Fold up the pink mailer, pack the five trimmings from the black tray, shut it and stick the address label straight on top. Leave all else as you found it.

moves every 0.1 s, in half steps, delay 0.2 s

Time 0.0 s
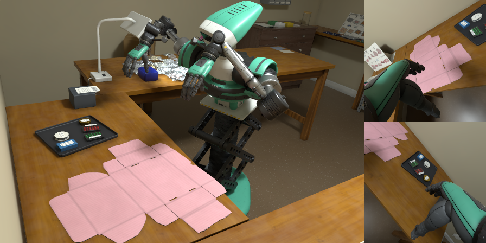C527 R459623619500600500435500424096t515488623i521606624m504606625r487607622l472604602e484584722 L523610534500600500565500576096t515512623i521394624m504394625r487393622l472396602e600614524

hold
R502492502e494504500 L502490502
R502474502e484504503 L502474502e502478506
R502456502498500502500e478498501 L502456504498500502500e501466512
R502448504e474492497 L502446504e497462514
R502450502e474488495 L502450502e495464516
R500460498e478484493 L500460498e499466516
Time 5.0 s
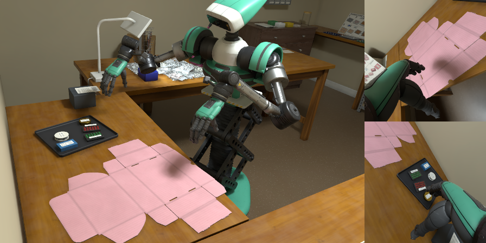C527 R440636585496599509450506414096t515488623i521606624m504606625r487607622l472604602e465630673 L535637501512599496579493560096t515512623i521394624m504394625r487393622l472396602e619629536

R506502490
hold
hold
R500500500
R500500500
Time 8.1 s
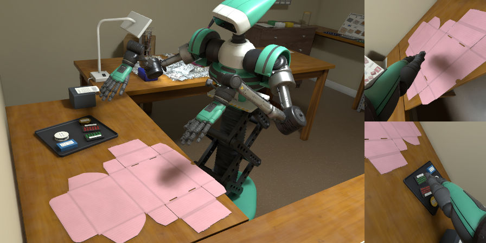C527 R448637576495599511446507416028t555604575i527641601m505653602r482645597l461622587e478631662 L536637489512599495583493555029t555396575i527360601m504346602r482355597l461378586e622629519

Ll499498498 B515564464
Ri500503496 B516566463
Rl499502497 B516567463
Ll500501501 B515566464
B515563465
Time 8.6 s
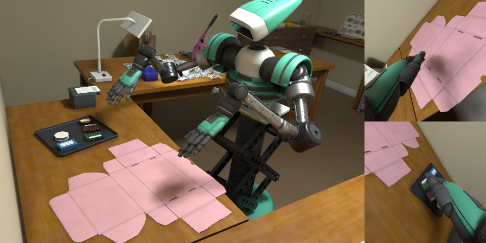C527 R459637565497599512436507424028t555604575i527641601m505653602r482645597l461621587e500631646 L535637467511599494590493543029t555396575i526360601m504346602r482355597l460376584e624629486

B514558468
B512553471
B510546475
B509537479
B506527485
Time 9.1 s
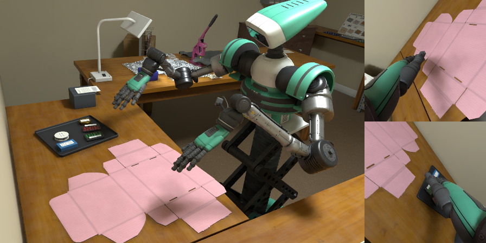C527 R468637554498599512427507432028t555604575i526641601m505653602r482645597l460621588e518631630 L532637448510599493594493533029t555396575i526360601m504346602r482355597l460377585e623629456

B504517491
B501508496
hold
hold
hold
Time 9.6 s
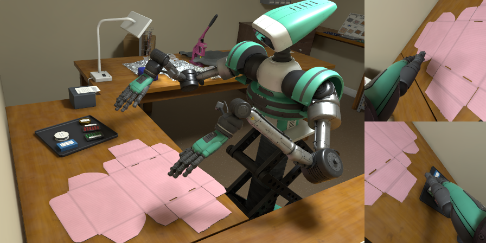C527 R470637551499599512425507434028t555604575i526641601m505653602r482645597l460621588e522631625 L530637443510599492595493530029t555396575i526360601m504346602r482355597l460377585e622629448

hold
R496524466506500496500 L512524491502486494500
R493548436512498493500 L524548489503474486500
R492560420514498493500l500502497 L529562487503470484500
R490560418514498493500 L527562485503468484500
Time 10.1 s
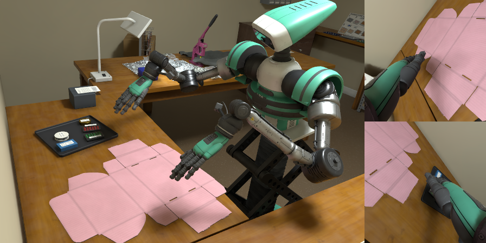C527 R469642545501599516426512434028t555604575i526641601m505653602r482645597l460621588e521631619 L533642443515599495592488538029t555396575i526359601m504346602r482355597l460377585e623630449

R488564420514498493500 L523564483501468484500
R487568427514500493500 L515568479501472486500
R479570439 L497570476502482490500
R472566451502500500500 L483564475
R479544475 L483538485
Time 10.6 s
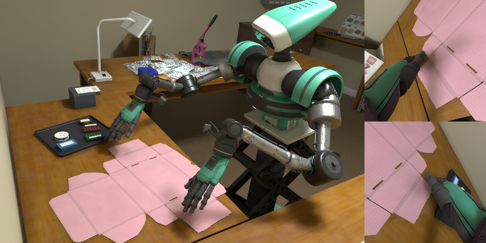C527 R466659526508596528427525436028t555604575i526641600m505653602r482645597l461621588e520630598 L538660437528596503577476560029t555396575i526359601m504346602r482355597l460377585e624634451

L494512494
R500500500
hold
hold
R500500500
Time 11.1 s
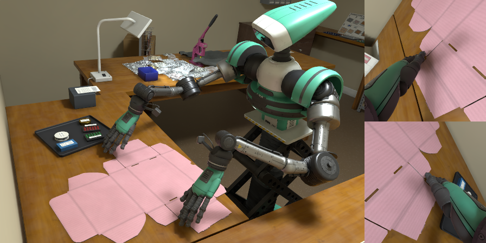C527 R463665522508596528427524436028t555604575i526641600m505653602r482645597l461621588e521630594 L536665435529596502576476560029t555396575i526359601m504346602r482355597l460377585e623635452

R500510500 L498510500
R500530500 L496528500
R504538500500498500500 L496536502
R506528502 L500528504
R510514504 L504514510
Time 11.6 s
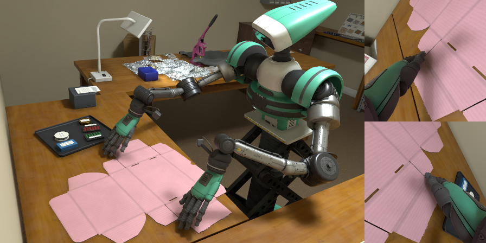C527 R463670522508596528428524435028t555604575i526641600m504654601r482645597l461621588e522632595 L535670435529596503576475560029t555396575i526359601m504346602r482355597l460377585e623637453

R514512505 L507512514i501497496m501501501
R523508513502502498500i501502497m501498503 L513510525502504498500m502502503
R535506532502504498500i502502497m502497504 L526506545502510498500i502498497m503503504
R546506548502506498500 L537506560502514498500i502499497
R550504554504508496500i502501497m501497504 L537504564504516496500i502499497m503503504
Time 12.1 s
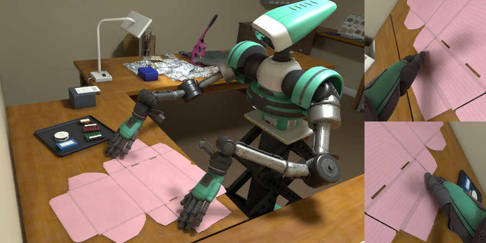C527 R468671525506596526426522436031t555604575i526643598m504656599r482645597l461621588e523636601 L538671441527596500578478558032t555396575i525357598m503343598r482355597l460377585e627639453

R550504552504508496500i502501496m501497504 L537504564504516496500i503499497m503503504
R548504550504508496500i503501496 L537504566504516496500i504499496
R550506550504508496500i504499499m500496504e512510554 L539504566504516496500m502504504e530498497
R548506552504508496500i503497501m500496505 L539506564504518494500i505501499m502504505
R548506554504508494500i502499500m500495505 L530506549502514494500i504502500m502505505
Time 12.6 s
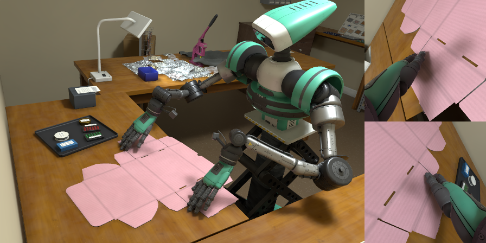C527 R481672538507596525421521442031t555604575i527644594m505657598r482645597l461621588e527642616 L548671457526597497585479548032t555396575i526356595m504344599r482355597l460377585e637640453

R548506554504508494500m500494506 L515506525i503501499m502506506
R550508554504508496500i500500501 Lm502508508
R550506554504508496500i499499502m500493507 L502506504i500500501
R548506554504510494500i498499502 Lm502506507
R548506554504510494500i498499502m499493507 Lm503507507
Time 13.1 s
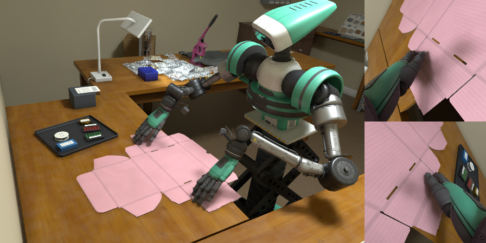C527 R493672551509597524418521447031t555604575i529645593m505656598r482645597l461621588e533643631 L551672463526596495588479543031t555396575i530356593m504345599r482355597l460377585e640640453

R538506544i498499503m499493508 Li498501502
R521506525i498498503m499492509 L504506502i497501502m503507508
Ri498498503 Li497501503m503510511
Ri498498503m500492509
Ri498498503m500491509 Lm503508509
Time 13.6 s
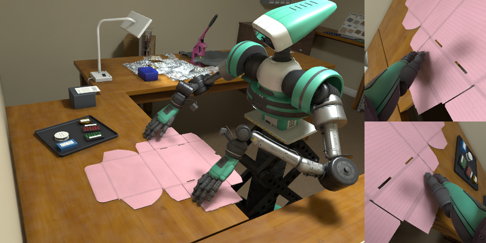C527 R501672559510597524416521450030t555604575i528645595m504655600r482645597l461621588e537642640 L551671463526597495588479543031t555396575i528356595m504346600r482355597l460377585e640640453

R496500504498490498500i498497504m500491510 L501502482502510500500i498502503m503508509
R488488509486466503500 L496496446502526510500
R503484512478444503500i499498503m501491510 L487498423505536518500
R531488517476434501500i501501500m501498503 L476506417507542522500i500500499m499504504
R555494520478432499500i501501498m501506495 L468512419509544526500i501499499m498500500
R567500517478432497500m500508492 L467518423511544528500m498495495
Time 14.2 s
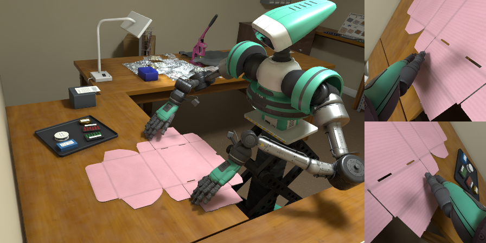C527 R501670561502599514434512426024t555604575i526642599m504645610r482645597l461621587e542634654 L548671452515599493596488524026t555396575i526358598m507353609r482355597l460377585e649634450

R570504509480432497500i500502497e519406563 L465522425511544528500m498493493
R570508501482432499500i500502497m500500499e508424538 L461524426509542530500
R574514497484434499500m500499500e505460518 L451524430509542528500m499497497
R582520492486434497500i501502497m500499500 L441522443509542524500
R574524493488446497500m500505494 L436518459507540520500
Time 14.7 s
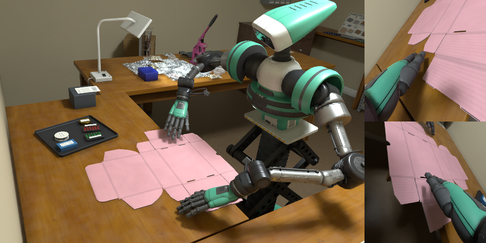C527 R519671563499600497490496401026t555604575i526642600m504650607r482645597l461621587e546615668 L538677432489599502598511484030t555396575i527357597m505347603r482355597l460377585e643636450

R552528494492468498500m500506493 L437514471503536516500
R536532496496484498500 L439512479503530512500
R528540499498490498500 L453508486502522508500
R522550501500492500500m500501498 L478504493500510504500
R516546503m501502497 L485506517500504504500
